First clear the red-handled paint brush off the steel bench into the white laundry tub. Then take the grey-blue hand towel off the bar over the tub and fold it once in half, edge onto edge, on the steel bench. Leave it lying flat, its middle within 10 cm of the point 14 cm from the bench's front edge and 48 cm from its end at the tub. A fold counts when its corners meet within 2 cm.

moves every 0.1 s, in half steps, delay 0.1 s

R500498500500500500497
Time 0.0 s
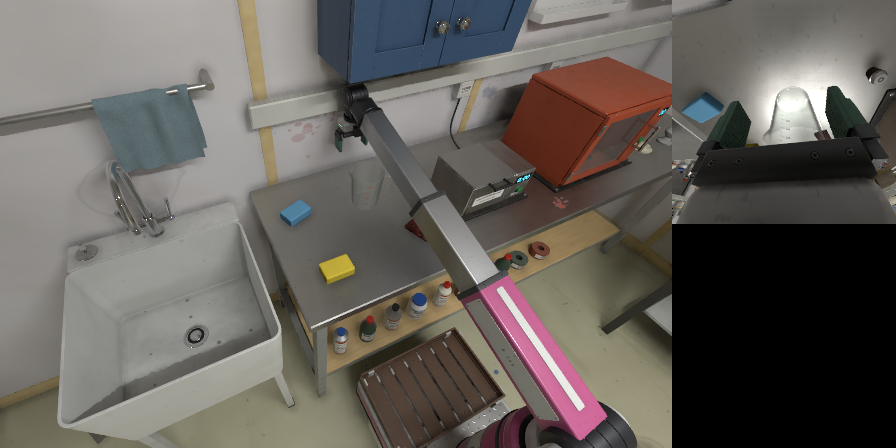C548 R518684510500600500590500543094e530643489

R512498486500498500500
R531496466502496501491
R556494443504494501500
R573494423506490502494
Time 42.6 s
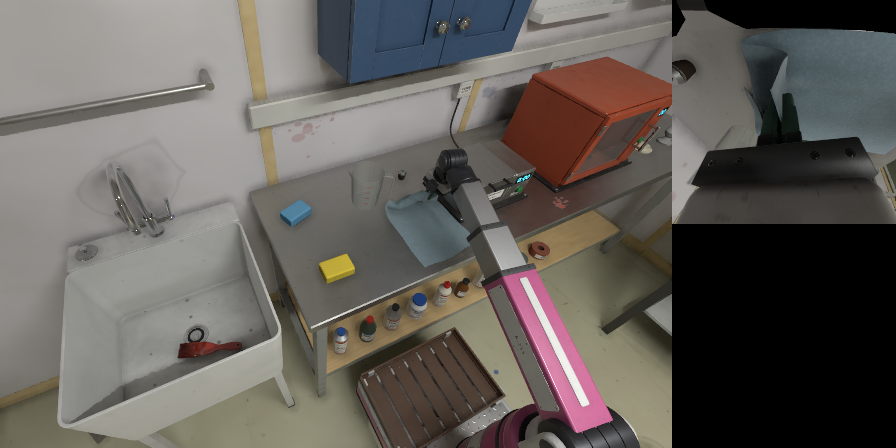C548 R592712470486597521558525422002e606672434

R533518446514494514500
R534516445514500512500
R531514445512502510500
R531512445512504510500
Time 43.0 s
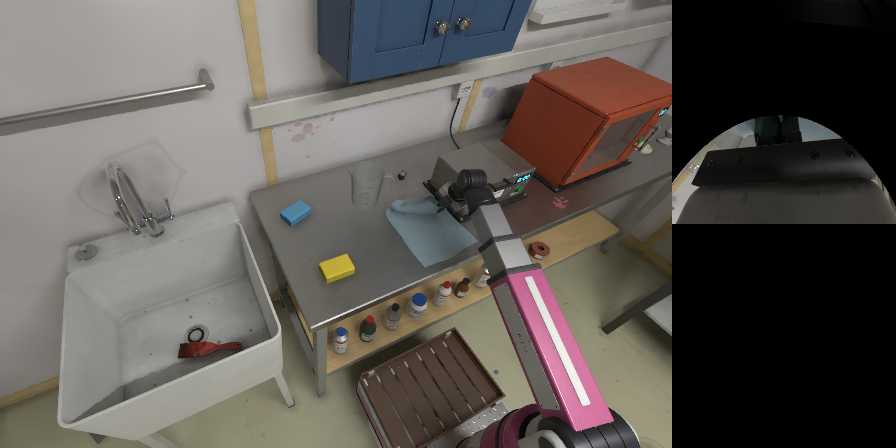C548 R599716458476592531557539428002e617678417

R531510448511504509500
R530508449509504508500
R529508451506506505500
R527506452505508504500
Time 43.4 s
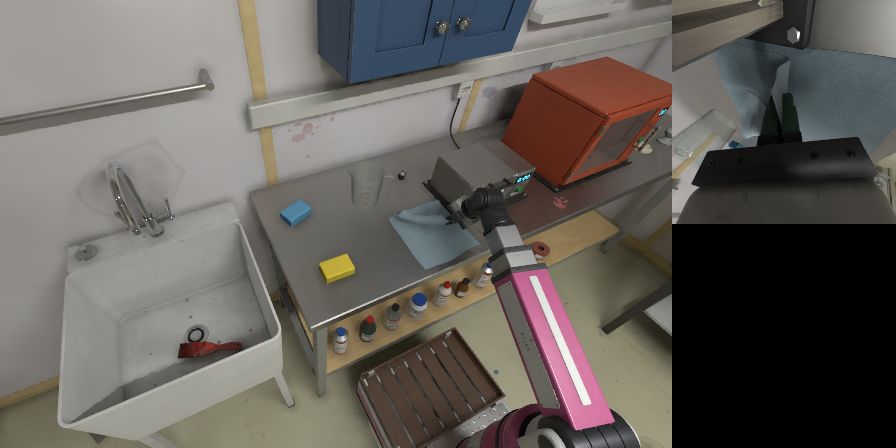C548 R606718447471588538552547429002e625682403

R524506457503506503500
R520504464503506503500
R513502479
hold
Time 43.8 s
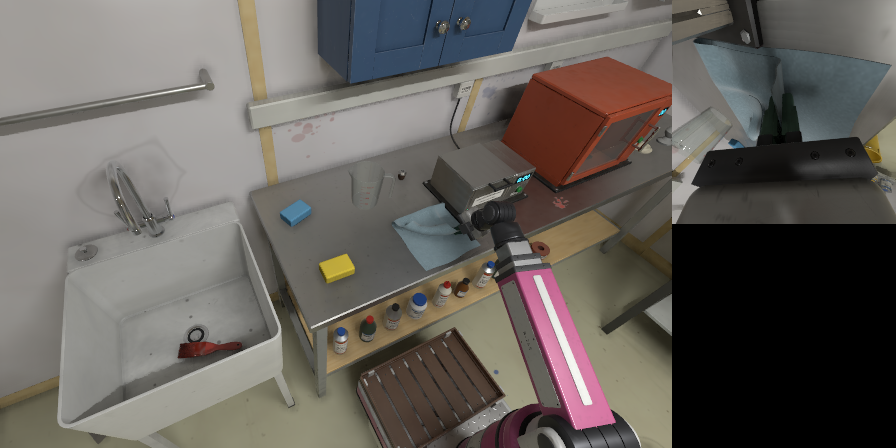C548 R611719438471586541548550428002e628684394

hold
hold
hold
R503500490494498500500
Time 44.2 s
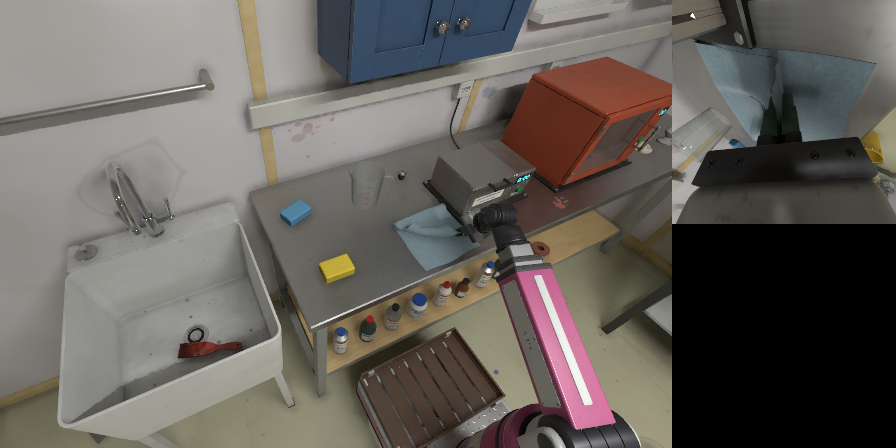C548 R611720438472586541548550428002e628684394

R508502481487498500500
R508502478484498497500
R508502478484498497500
R508504478484498497500
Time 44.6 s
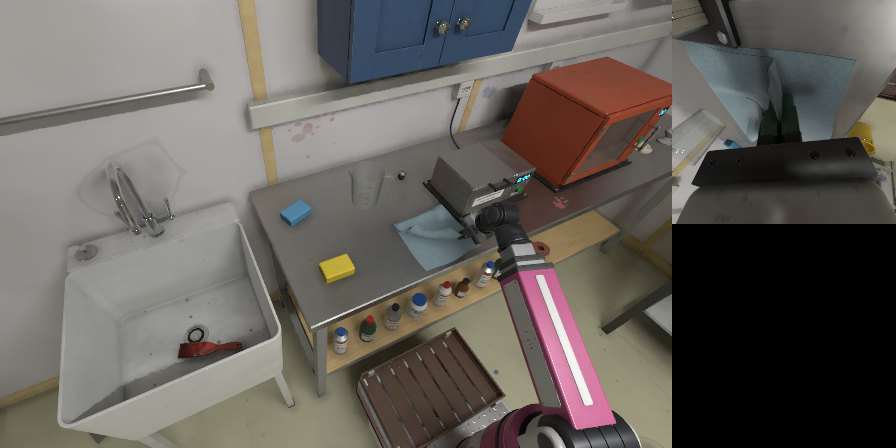C548 R613720434472591532550542424002e629683394

R508504478484498497500
R508502478484498497500
R508500481487498497500
R505500488491498498500
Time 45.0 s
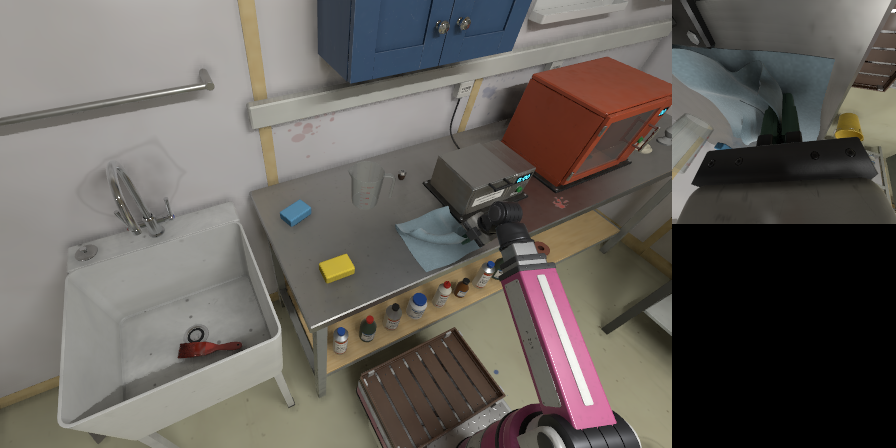C548 R615721429474594522551533421002e630683394

hold
hold
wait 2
R500498500500500500518
hold
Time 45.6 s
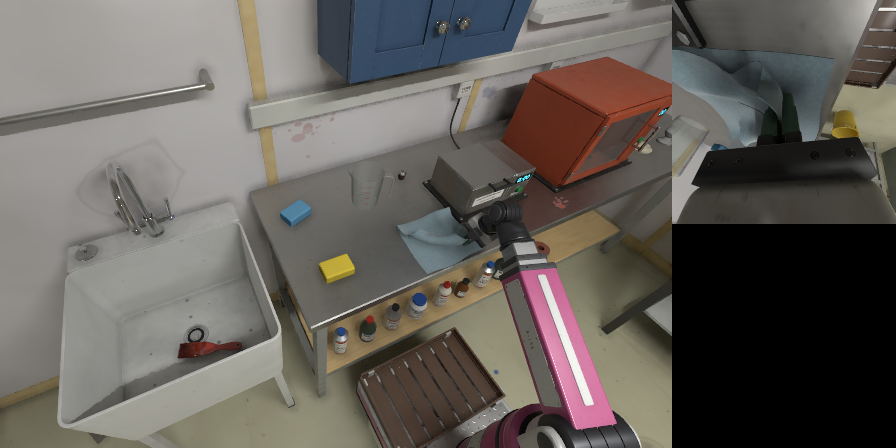C548 R615721428474594520552532421002e630682394

hold
hold
R504494498
R512486492498500499500
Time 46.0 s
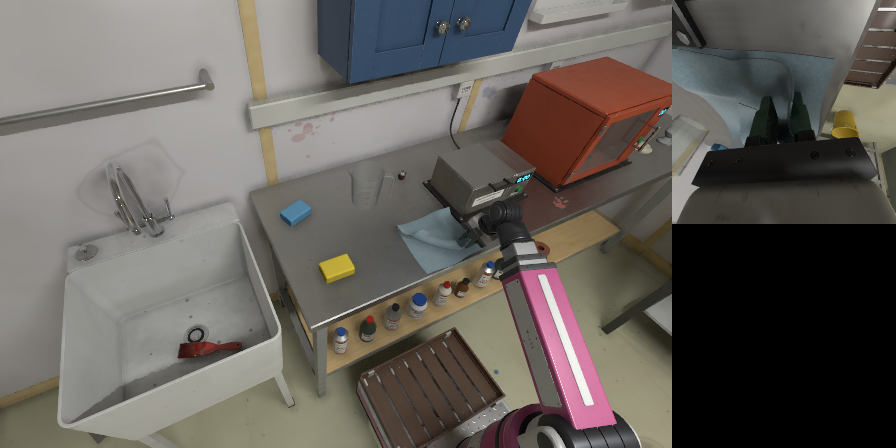C548 R615721428474594520552532421020e631682394

R519478484496500499500
R521474481
R527470478494498500500
R533464473490496499500
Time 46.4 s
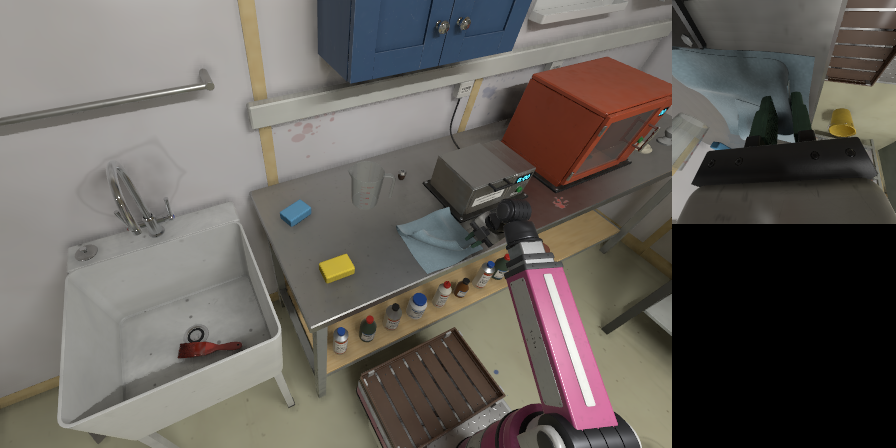C548 R620716424474595517553529420020e635678392

R535454472491498498510
R532444475
R525432480500500500528
R519422487506502502500
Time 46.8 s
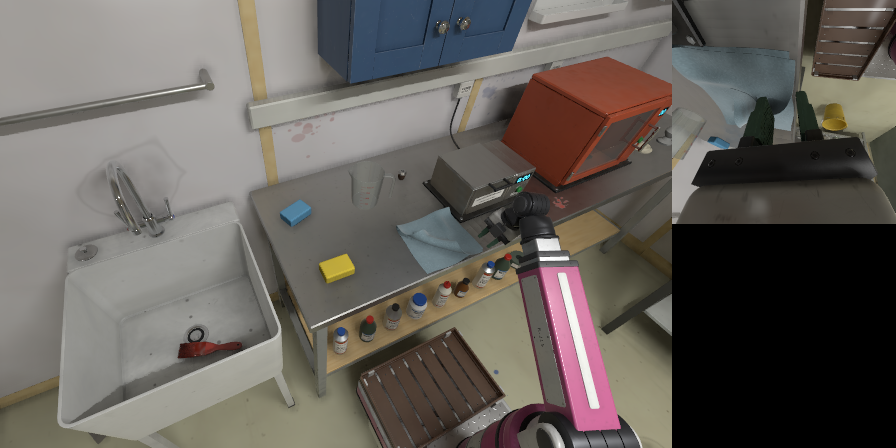C548 R627704419475596514553526420048e640668389

R512424492510502501512
R510434495508502499500
R505454497506502500500
hold
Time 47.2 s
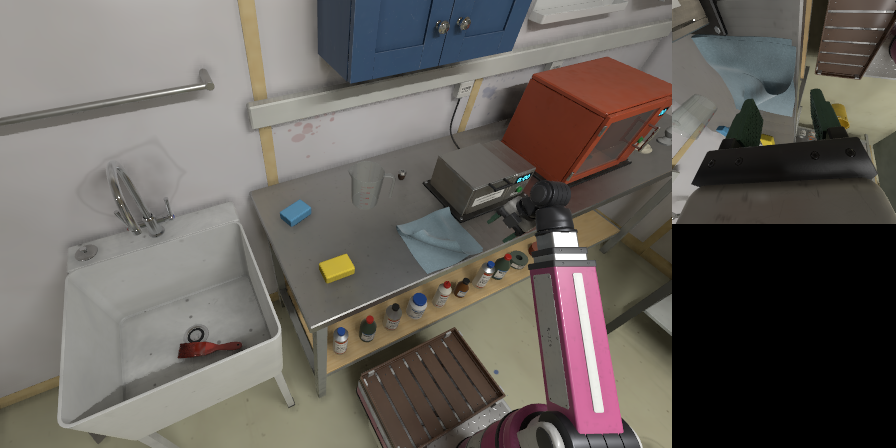C548 R629691417474595520552531420060e642657386

hold
R500500503
hold
hold
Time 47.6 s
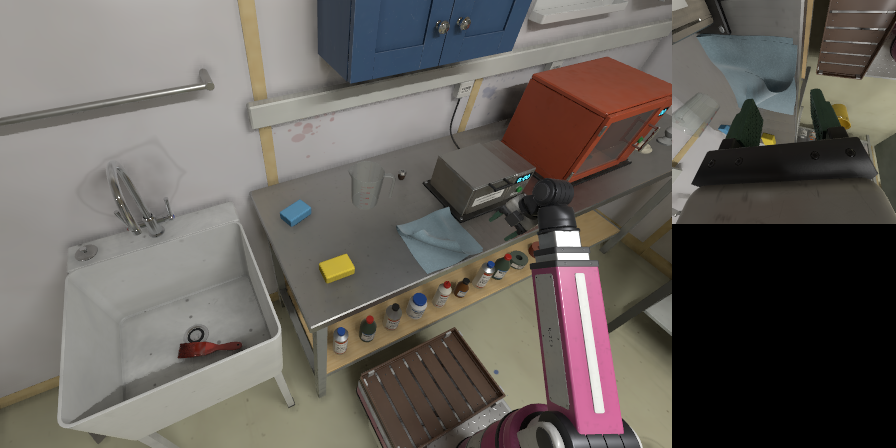C548 R629690417474595520552531420060e642657386

R484506515497512497489
R468516531492528494472
R455522546488540490500
R449526554483546489476
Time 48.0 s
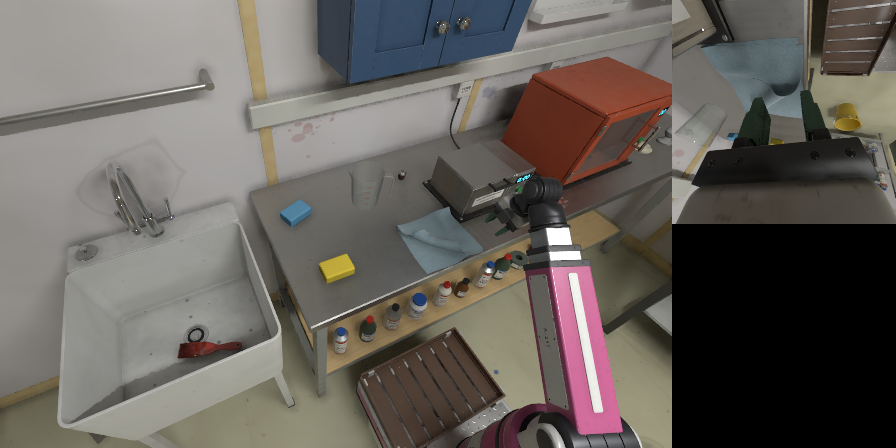C548 R624693423482596519539525411032e634658391

R445526556482548487500
R446528554485548487490
R447528552486548488500
R449532548485548490495
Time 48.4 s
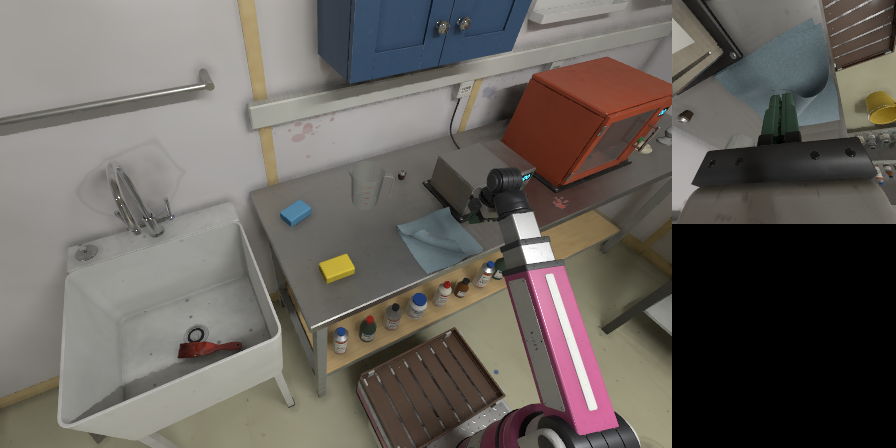C548 R612700434496599511507511401001e619662406

R452540541487550494500
R457546532490552499500
R461550524493552502500
R463550519493548502500
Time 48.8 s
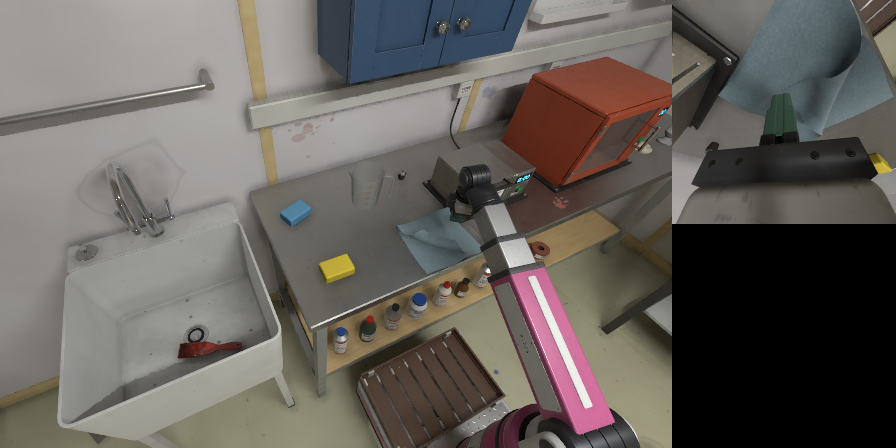C548 R603710441501600503470503405000e609669417

R466546503495534503500
R472540484496520502500
R475530468
R476524464
